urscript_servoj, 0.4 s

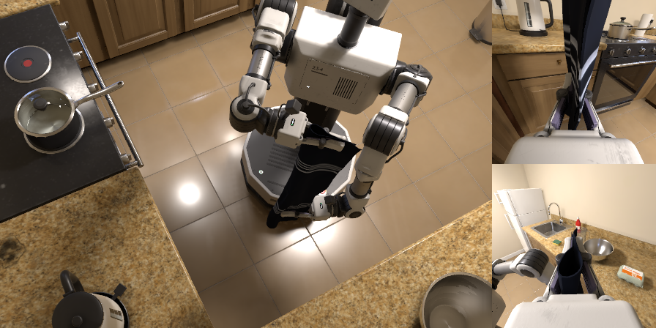R joints 156 -5 70 -85 88 -95, 570 15 1404, 0 100 0, 100 0 0, 2. L joints 121 -15 109 128 -90 -165, 586 -27 934, 41 -91 0, -91 -41 3, 2. Torso joints 561. Camera 1111 -108 2317, -42 -6 -91, -29 95 8
servoj([2.7161, -0.0905, 1.2210, -1.4866, 1.5399, -1.6526]) # right
rq_move(249) # right
servoj([2.1128, -0.2559, 1.9082, 2.2269, -1.5649, -2.8824]) # left
rq_move(250) # left
set_torso([0.561])

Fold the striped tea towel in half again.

servoj([2.6282, -0.0806, 1.1230, -1.5077, 1.5374, -1.6445]) # right
rq_move(255) # right
servoj([2.1454, -0.2229, 1.8668, 2.1233, -1.5424, -2.5655]) # left
rq_move(251) # left
